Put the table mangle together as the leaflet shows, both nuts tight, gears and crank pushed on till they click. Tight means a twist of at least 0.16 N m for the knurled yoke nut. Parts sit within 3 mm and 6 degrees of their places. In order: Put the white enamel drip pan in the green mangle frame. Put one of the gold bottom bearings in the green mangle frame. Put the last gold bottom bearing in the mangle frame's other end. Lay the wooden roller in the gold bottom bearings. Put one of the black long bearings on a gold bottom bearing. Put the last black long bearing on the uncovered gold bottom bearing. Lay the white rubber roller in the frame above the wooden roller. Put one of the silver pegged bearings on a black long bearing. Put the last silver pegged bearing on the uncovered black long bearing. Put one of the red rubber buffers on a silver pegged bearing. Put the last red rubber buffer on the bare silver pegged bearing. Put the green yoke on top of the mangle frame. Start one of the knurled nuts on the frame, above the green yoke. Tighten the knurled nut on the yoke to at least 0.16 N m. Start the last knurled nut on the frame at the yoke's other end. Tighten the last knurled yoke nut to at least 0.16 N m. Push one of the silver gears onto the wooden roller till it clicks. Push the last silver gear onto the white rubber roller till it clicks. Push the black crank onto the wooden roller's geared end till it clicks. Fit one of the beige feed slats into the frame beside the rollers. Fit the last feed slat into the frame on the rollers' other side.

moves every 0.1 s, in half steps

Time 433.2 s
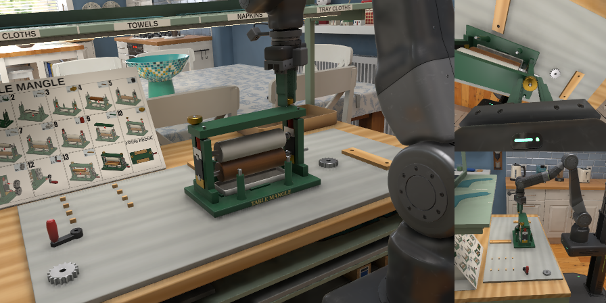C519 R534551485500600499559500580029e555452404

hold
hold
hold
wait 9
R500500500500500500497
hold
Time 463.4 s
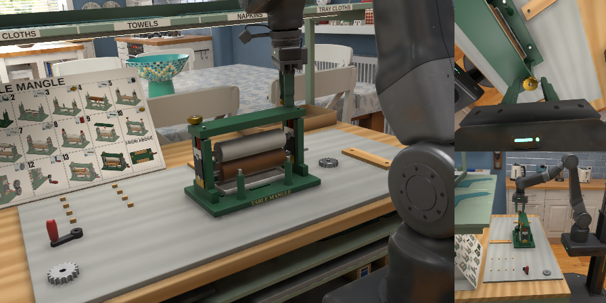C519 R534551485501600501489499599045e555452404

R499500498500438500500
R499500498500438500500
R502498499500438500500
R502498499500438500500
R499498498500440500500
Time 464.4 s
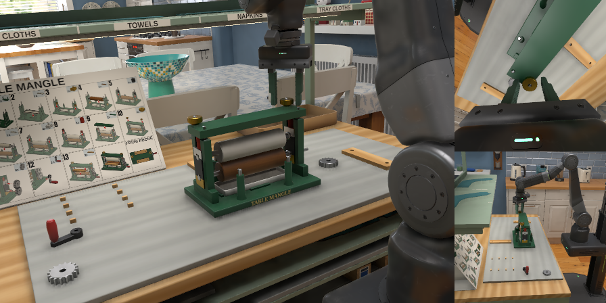C519 R534551485500600501404499529045e555452404

R502498499500438500500
R502498499501438502500
R501500497501438502500
R501498497502438499500
R499498498502438499500
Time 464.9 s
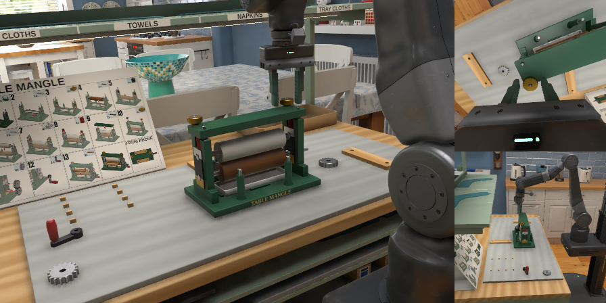C519 R534551485498600501404499472045e555452404

R499498498500438500500
R502500499500440500500
R502500499500440500500
R499498498500438500500
R499498498502448499500
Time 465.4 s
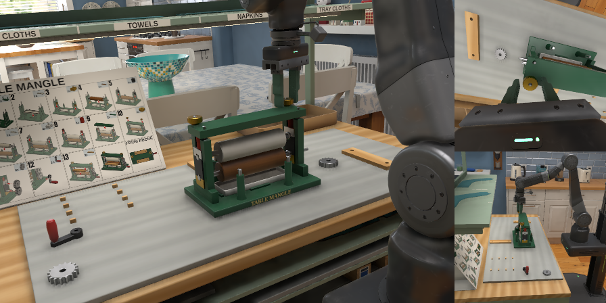C519 R534551485498600500434499424045e555452404

R501500497502472499500
hold
hold
R501498497500500500500
hold
hold
hold
R501498497500500500497
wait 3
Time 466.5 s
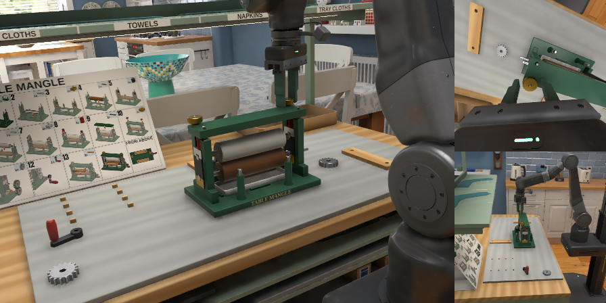C519 R534551485498600500440499420042e555452404

R500500500500500500497
hold
R499498498500500500497
R501498497
R501498497500500500497
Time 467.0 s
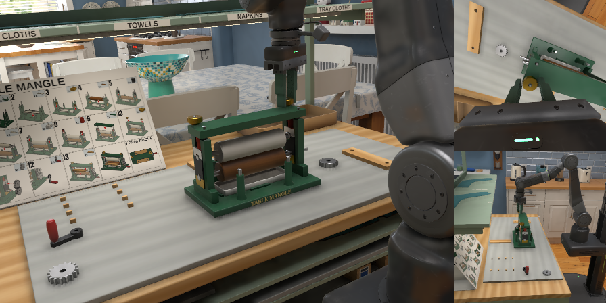C519 R534551485498600500441499420036e555452404

hold
R499498498500500500497
hold
R502500499500500500497
hold
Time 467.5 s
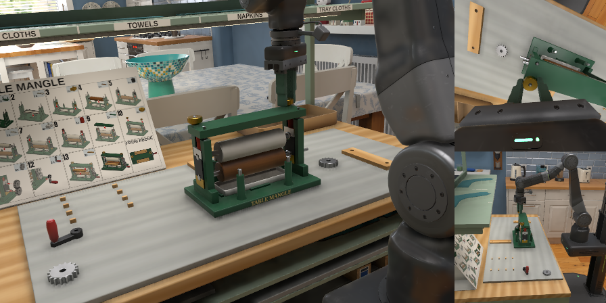C519 R534551485498600500441499420029e555452404

R501500497500500500497
hold
hold
hold
hold
hold
R499498498
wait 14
R501498497501512502500
R501498497500544500500
R501498497500570500500
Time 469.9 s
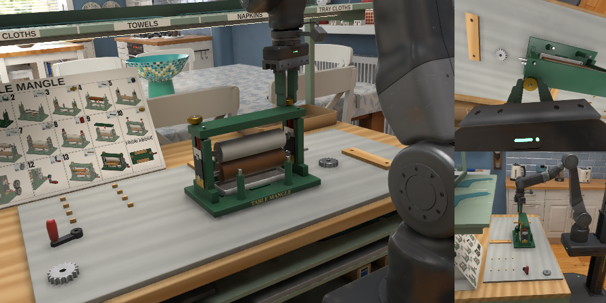C519 R534551485498600501425499434030e555452404

R500498500500572500500
R499498498500552500500
R499500498498534501500
R501500497501528502500
R501500497501528502500
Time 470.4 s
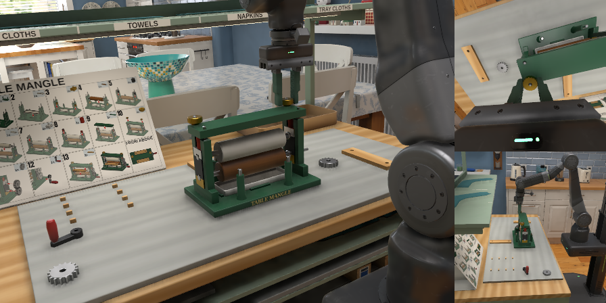C519 R534551485499600502405499469029e555452404

R501500497498526501500
R501498497498528501500
R500498500500528500500
R501498497500528500500
R499498498500528500500
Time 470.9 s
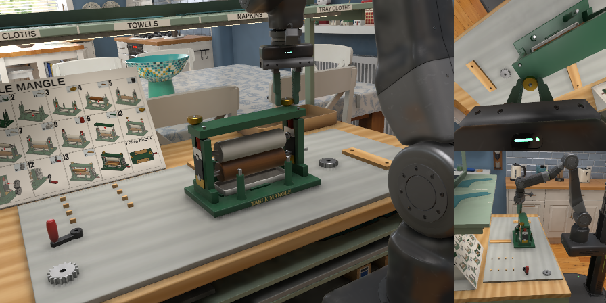C519 R534551485499600501400499493030e555452404

R499498498500528500500
R500500500501526502500
R501500497501526502500
R501500497500528500500
R501498497500528500500
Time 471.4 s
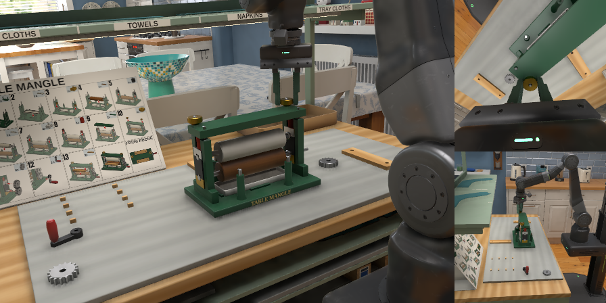C519 R534551485500600502402499519029e555452404

R500500500500526500500
R500498500501526502500
R501498497501528502500
R501498496500536500500
R501498497498556501500
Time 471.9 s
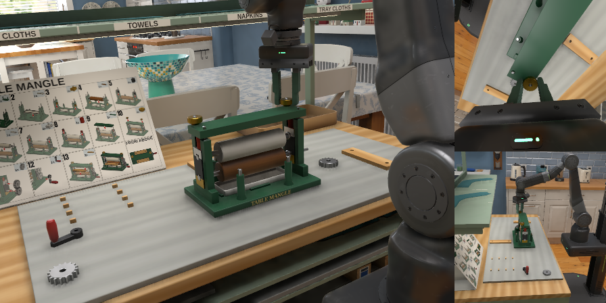C519 R534551485500600502411500546030e555452403

R502498499501574502500
R501498497502478499500
hold
R501498497500474500500
hold
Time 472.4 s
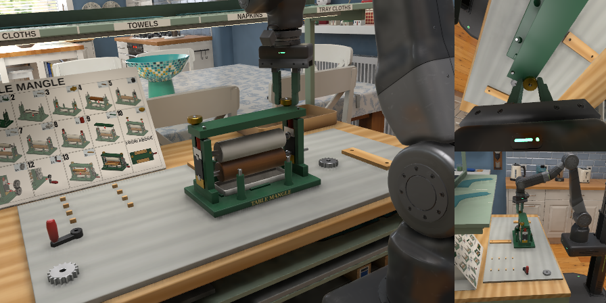C519 R534551485500600502410499544029e555452403

hold
R501498497500500500516
hold
hold
hold
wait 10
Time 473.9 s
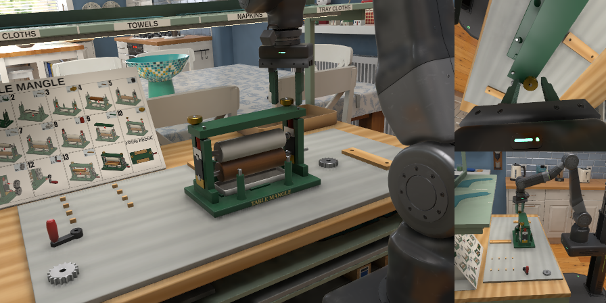C519 R534551485500600502410499544045e555452403

R499500498500490500500
R499500498500466500500
R500498500500446500500
R500498500500440500500
R499498498500438500500
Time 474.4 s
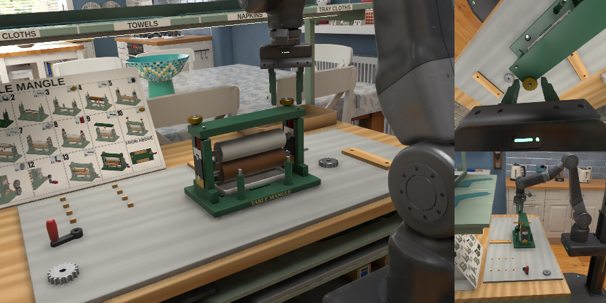C519 R534551485500600502400500506045e555452404

R499498498501438502500
R501498497503448501500
R501500497502472499500
hold
hold
